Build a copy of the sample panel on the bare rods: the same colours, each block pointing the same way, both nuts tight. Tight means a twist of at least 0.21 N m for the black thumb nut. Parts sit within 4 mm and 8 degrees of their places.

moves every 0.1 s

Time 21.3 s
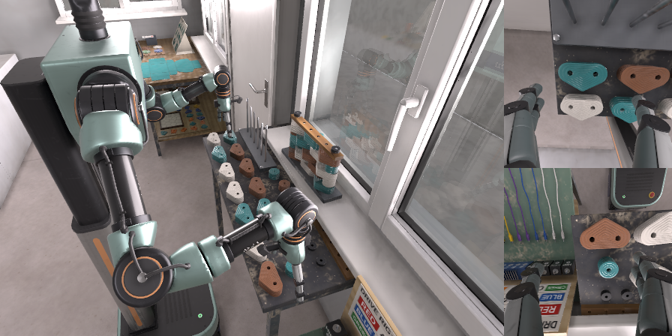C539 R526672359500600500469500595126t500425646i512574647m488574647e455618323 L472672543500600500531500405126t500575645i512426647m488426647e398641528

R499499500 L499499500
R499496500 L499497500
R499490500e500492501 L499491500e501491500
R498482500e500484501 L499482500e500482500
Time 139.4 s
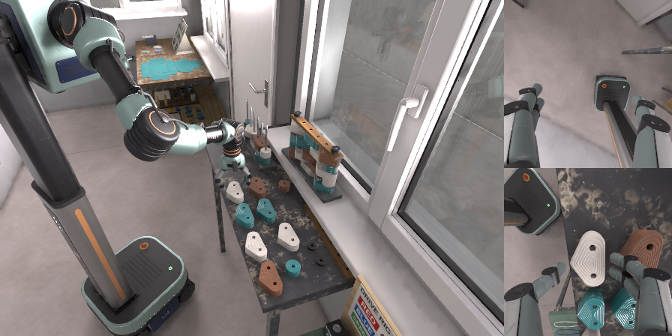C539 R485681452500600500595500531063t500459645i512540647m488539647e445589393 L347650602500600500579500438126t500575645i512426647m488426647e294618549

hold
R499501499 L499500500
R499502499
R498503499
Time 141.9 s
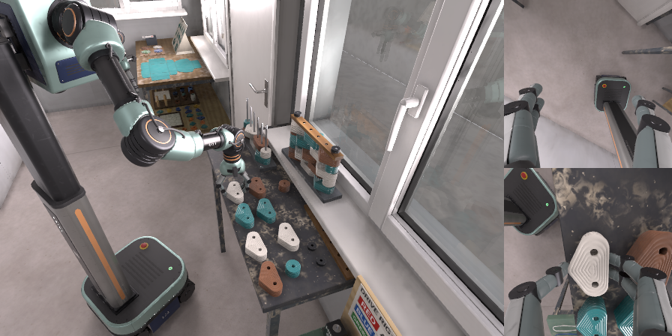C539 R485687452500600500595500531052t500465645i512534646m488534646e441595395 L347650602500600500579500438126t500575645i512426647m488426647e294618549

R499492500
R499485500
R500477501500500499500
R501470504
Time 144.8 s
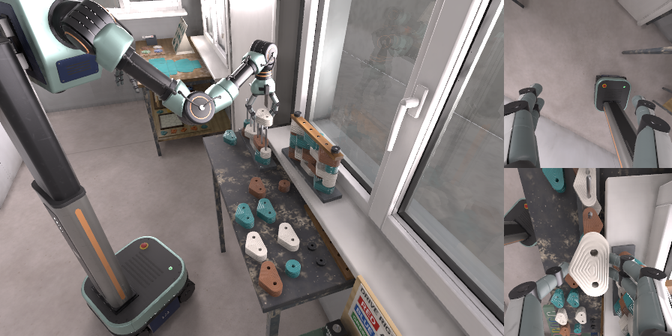C539 R512637505500600499595500531052t500465645i512534646m488534646e459603450 L347650602500600500579500438126t500575645i512426647m488426647e294618549

R497502498
R498503498
R498504498
R498504499
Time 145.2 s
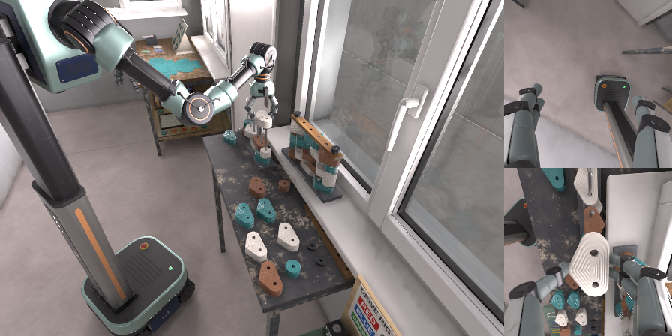C539 R511639504500600499595500531052t500465645i512534646m488534646e458603450 L347650602500600500579500438126t500575645i512426647m488426647e294618549

R499504500
R499504500
R498504499
R498504499
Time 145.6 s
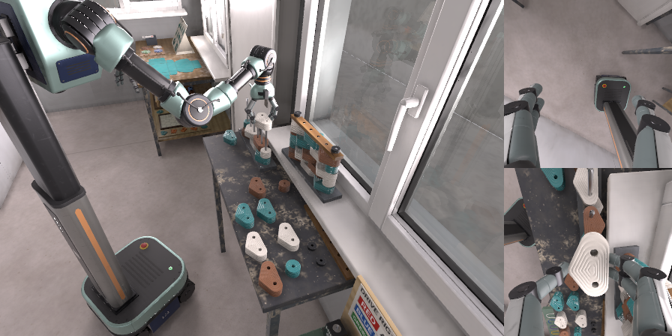C539 R511641504500600499595500531052t500465645i512534646m488534646e458604450 L347650602500600500579500438126t500575645i512426647m488426647e294618549

R499504499
R499504499
R499504499
R499505499
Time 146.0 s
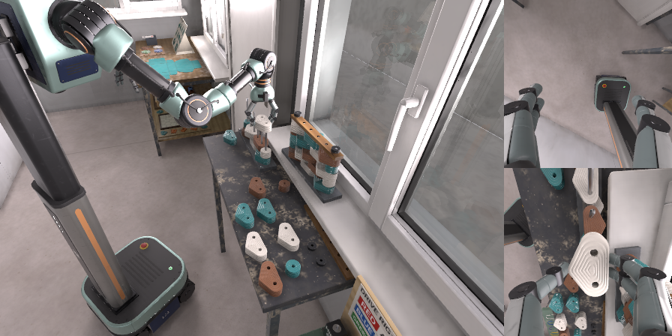C539 R511644504500600499595500531052t500465645i512534646m488534646e457605450 L347650602500600500579500438126t500575645i512426647m488426647e294618549

R499505498
R499503498
R499501499
hold
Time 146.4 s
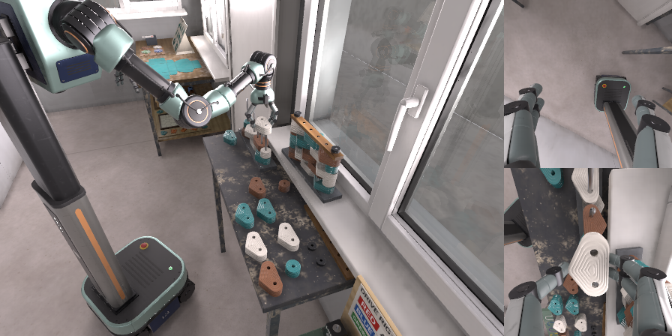C539 R511646504500600499595500531052t500465645i512534646m488534646e456605449 L347650602500600500579500438126t500575645i512426647m488426647e294618549

hold
R499499499
R499502499
R499506499
R499511499
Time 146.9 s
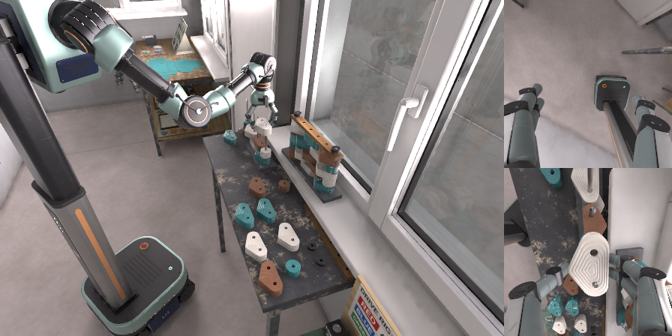C539 R512647504500600500595500531052t500465645i512534646m488534646e456605450 L347650602500600500579500438126t500575645i512426647m488426647e294618549

R499515499
R499519499
R499521499
R499522499
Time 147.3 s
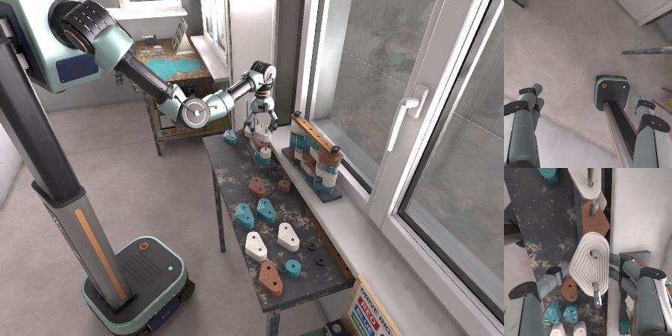C539 R512655504500600499595500531052t500465645i512534646m488534646e454607450 L347650602500600500579500438126t500575645i512426647m488426647e294618549

R498521499
R498519500
R498518500
R498513499
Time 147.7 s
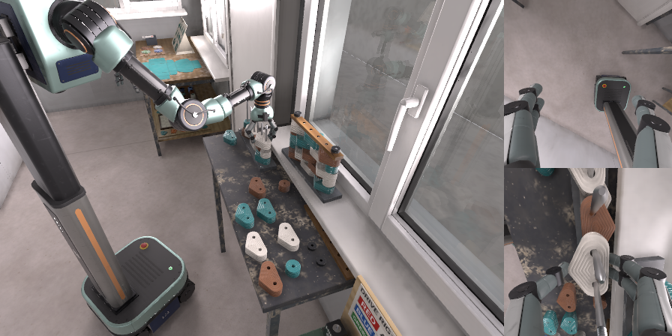C539 R511664504500600499595500531052t500465645i512534646m488534646e452609451 L347650602500600500579500438126t500575645i512426647m488426647e294618549

R498508499
R498503499
hold
hold
